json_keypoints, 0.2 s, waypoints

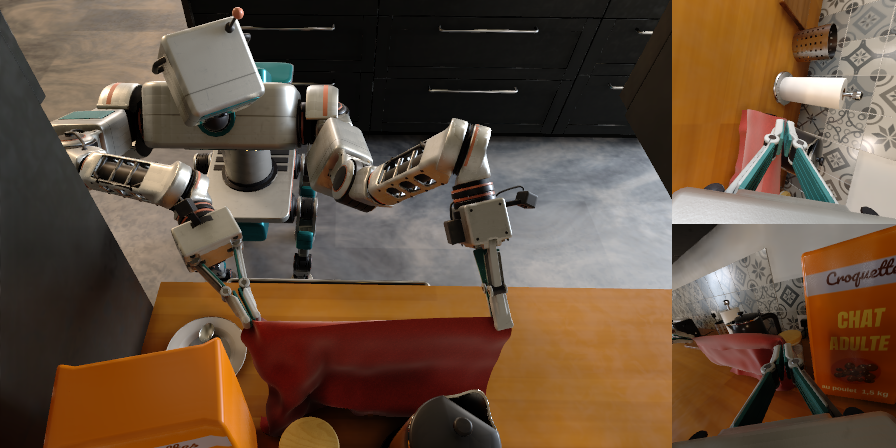R 908 182 1126, 84 53 -16, 54 -84 1, 2. L 905 566 1122, 76 23 -61, 63 -1 78, 2. Camera 1275 317 1791, -63 -1 -77, -1 100 0
{"right": {"points": [808.2, 118.9, 1144.7, 902.6, 191.4, 1126.1, 914.2, 173.0, 1126.2]}, "left": {"points": [814.1, 537.7, 1195.6, 911.8, 565.5, 1130.8, 897.7, 565.6, 1113.5]}}

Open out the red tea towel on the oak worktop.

{"right": {"points": [780.3, 112.9, 1136.1, 866.1, 188.3, 1098.1, 878.0, 172.2, 1098.2]}, "left": {"points": [795.0, 527.2, 1183.3, 877.6, 565.8, 1104.3, 858.1, 565.8, 1088.0]}}
